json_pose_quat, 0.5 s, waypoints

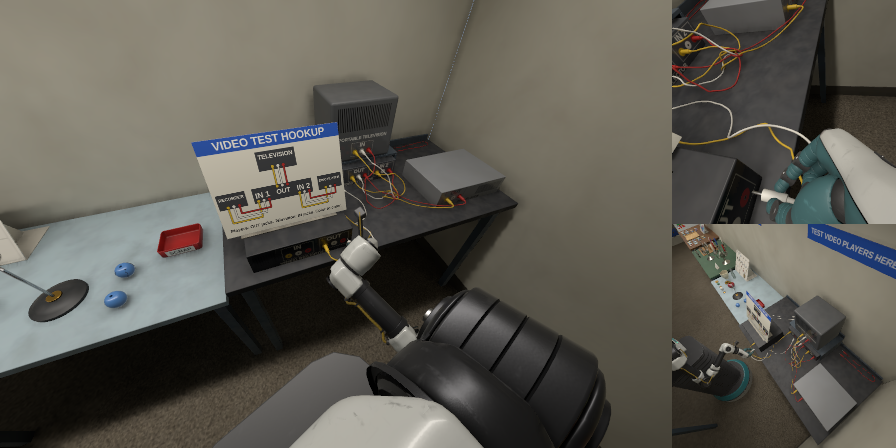R 391 -388 81, 73 3 -68, -28 -90 -34, 0, tips 16 36 124, 16 57 125, 7 45 65, -10 42 58, -21 41 52. Base. Head -38 45. Camera 66 -49 669, 54 -44 -72, -62 -79 2
{"arm": {"position": [0.391, -0.388, 0.081], "rotation": [0.103, -0.895, 0.203, -0.384], "gripper": 0.000, "thumb": [0.016, 0.036, 0.124], "index": [0.016, 0.057, 0.125], "middle": [0.007, 0.045, 0.065], "ring": [-0.010, 0.042, 0.058], "little": [-0.021, 0.041, 0.052]}, "base": [0.000, 0.000, 0.000], "head": [-0.667, 0.790]}

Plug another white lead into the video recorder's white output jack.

{"arm": {"position": [0.391, -0.391, 0.081], "thumb": [0.017, 0.041, 0.123], "index": [0.016, 0.052, 0.124], "little": [-0.022, 0.041, 0.052]}, "base": [0.009, 0.037, 0.000]}
